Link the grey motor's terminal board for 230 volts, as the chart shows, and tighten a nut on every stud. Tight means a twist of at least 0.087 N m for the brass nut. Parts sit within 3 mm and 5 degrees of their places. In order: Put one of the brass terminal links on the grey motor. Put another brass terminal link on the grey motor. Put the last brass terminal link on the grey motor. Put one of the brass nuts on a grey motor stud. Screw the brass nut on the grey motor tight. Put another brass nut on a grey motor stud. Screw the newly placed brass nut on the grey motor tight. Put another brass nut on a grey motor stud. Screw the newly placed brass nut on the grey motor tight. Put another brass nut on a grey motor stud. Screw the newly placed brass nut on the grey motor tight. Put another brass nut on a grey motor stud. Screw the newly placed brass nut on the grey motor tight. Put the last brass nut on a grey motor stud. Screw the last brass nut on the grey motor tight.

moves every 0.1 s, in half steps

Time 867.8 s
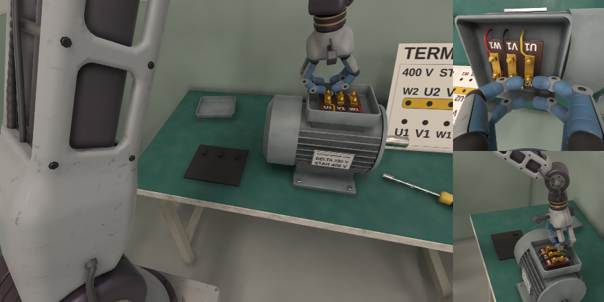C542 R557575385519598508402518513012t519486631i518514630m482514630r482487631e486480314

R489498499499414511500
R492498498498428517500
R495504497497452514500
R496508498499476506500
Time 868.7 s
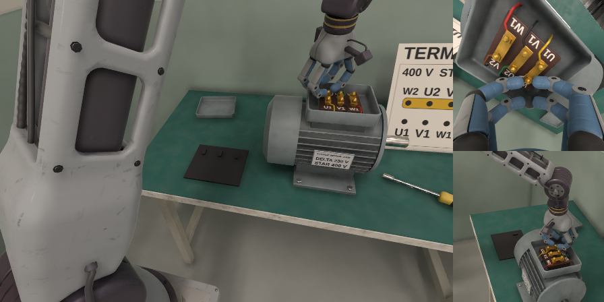C542 R554576385503599513410508458012t519486631i518514630m482514630r482487631e490481314

Rt500505500i500495501m500496501r500505500
R500498500t500505499i500495500m500495500r500506499
Rt500504500i500494500m500495500r500506500
Rt500499500i500500499m500495500r500505500
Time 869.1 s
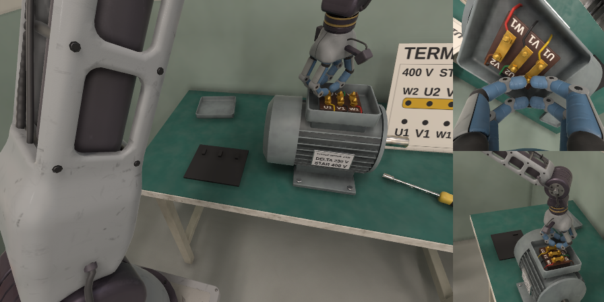C542 R554575385503599513410508458005t519490631i518511632m482508631r482493631e490481314

Rt500499500i500498499m500497500r500501500
Rt500502498i500495497m500497498r500502498
Rt500503498i500493496m500496496r500504496
hold
Rt500504498i500492496m500496497r500505497
Rm500496498
hold
Rr500504498
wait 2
R500500500500506500500
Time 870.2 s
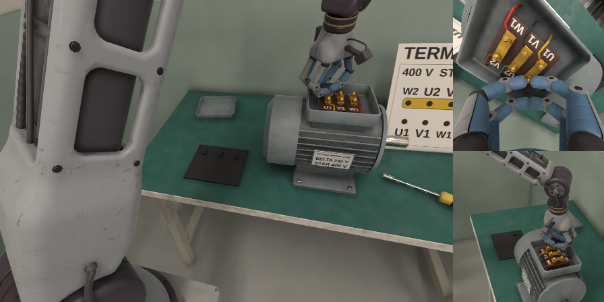C542 R554576385503599513409508458005t519490631i518510631m482507630r482495629e490481314

R502500501501514498500
R503500499503522495500
R503502499503530490500
R504502500501536489500
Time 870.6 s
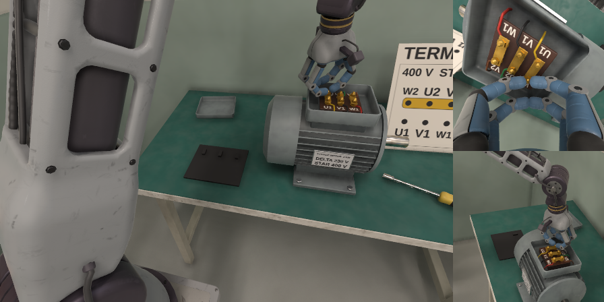C542 R555576385511599513404514476004t519489631i518510631m482507630r482494629e488480313

R504502502501536489500
R504502502502536492500
R506502501501538494500
R506502501501538498500
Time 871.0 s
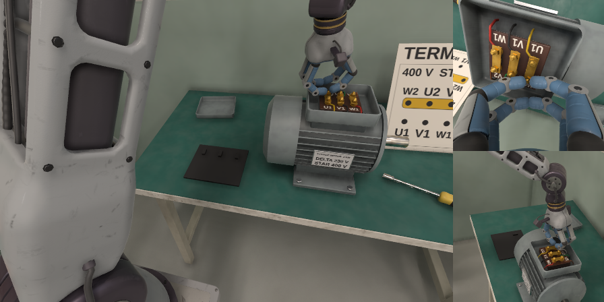C542 R556576385519598510402519503004t519489631i518510631m482507630r482494629e486479313

R506502501500538500500
R507502499500538500500
R507502499500538500500
R507502499500538500500
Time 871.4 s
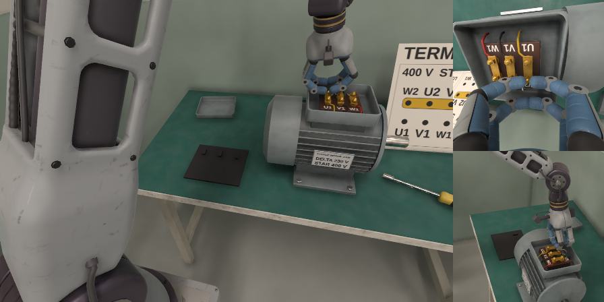C542 R558576385521598504407519531004t519489631i518510631m482507630r482494629e486480315

R507502499500538500500
R507504499500538500500i500494497
R506502497500538500500
R506502497500538500500
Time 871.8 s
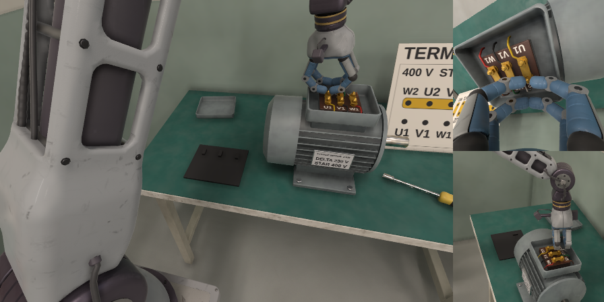C542 R559576384521598498419518556005t519490631i518510631m482507630r482494629e488482318

R506504497500538500500
R506504497500538500500
R505504496500538500500
R505504496500536500500
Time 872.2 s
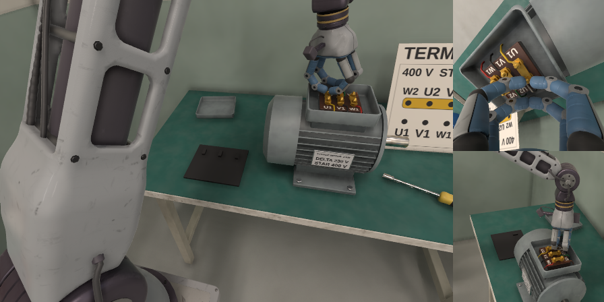C542 R560576383519598492439519577005t519490631i518510631m482507630r482494629e489484320

R505504496500536500500
R506502494501538498500
R504502493500538496500
R503502495501536494500
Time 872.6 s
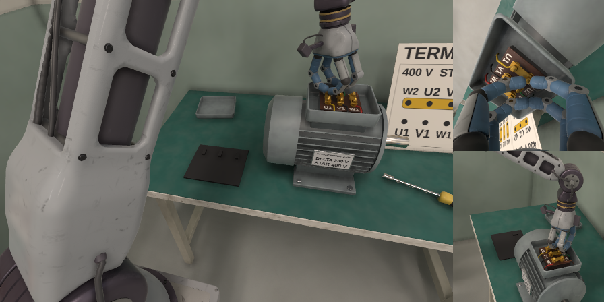C542 R561576382518597487463519591005t519490631i518510631m482507630r482494629e491485322

R503502495503536490500
R501500494504536488500
R501500494502536488500
R501500494502536488500
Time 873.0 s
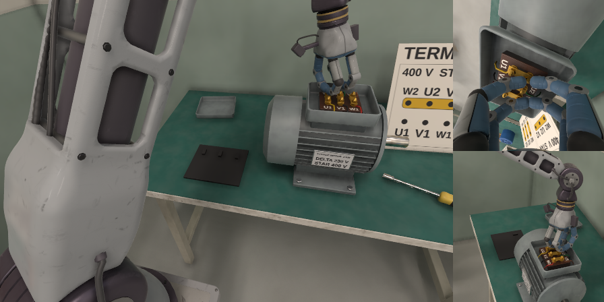C542 R561575381522596483490519598005t519490631i518510631m482507630r482494629e490485322

R501500494500536487500
R501500494499536488500
R500502496499536493500
R500502496500536496500
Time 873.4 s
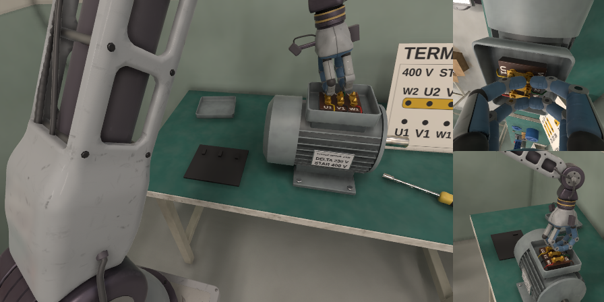C542 R561575379523595477518519597005t519490631i518510631m482507630r482494629e490486324

R501502494499538497500
R501502494500538500500
R498504495500538500500
R498504495500538500500
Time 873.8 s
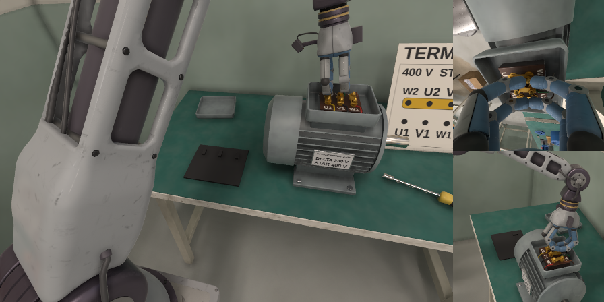C542 R561575378517594471545519587005t519490631i518510631m482507630r482494629e492489326

R498502495500538500500
R498502495500538500500
R498502495501538498500
R498502495504538497500
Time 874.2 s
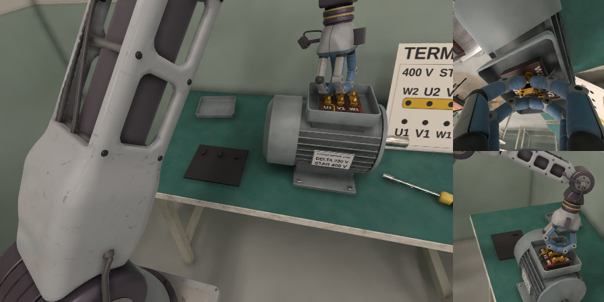C542 R560575377509595469568518571005t519490631i518510631m482507630r482494629e495491327

R496504495506536494500
R495502497506536492500
R495502497506536492500
R495502497506534494500
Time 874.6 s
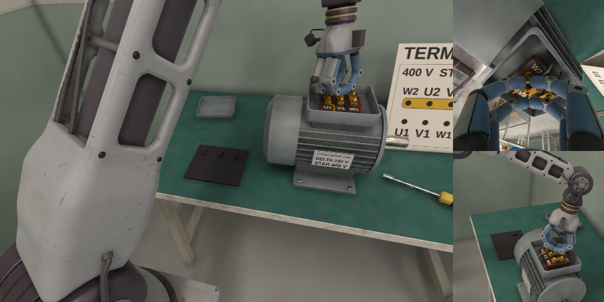C542 R559575376505596471585511551005t519490631i518510631m482507630r482494629e495490326

R495502497503528495500
R496502498501518498500
R498502499500508500500
hold
